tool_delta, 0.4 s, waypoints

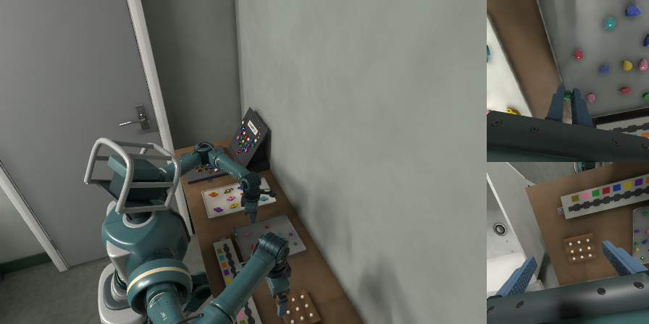R 43 888 504, 0 100 0, -31 0 95, 110. L -9 1071 949, 0 100 0, -15 0 -99, 13. Base. Camera 1124, -3 63 78, 100 5 0

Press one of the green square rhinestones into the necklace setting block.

R500500500 L417381487500500487487 B500500500
